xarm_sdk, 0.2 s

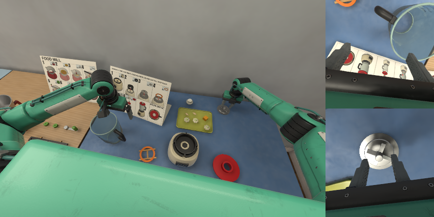R 738 -319 852, 0 0 -100, -13 -99 0, 44. L 409 289 1049, 0 0 -100, 0 100 0, 110. Base. Head 12 54. Camera 127 15 1568, 57 12 -82, 20 -98 0
right.set_servo_cartesian([737.8, -318.8, 851.5, -179.8, 0.1, -7.5])
right.set_gripper_position(337)
left.set_servo_cartesian([408.8, 289.5, 1048.8, -179.9, -0.1, 180.0])
left.set_gripper_position(850)
base.move(0.0, 0.0, 0.0)
head.move(11.5, 54.5)

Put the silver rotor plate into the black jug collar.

right.set_servo_cartesian([737.0, -318.0, 845.4, -179.8, 0.1, -7.4])
base.move(0.0, 0.1, 0.0)
head.move(11.7, 54.5)
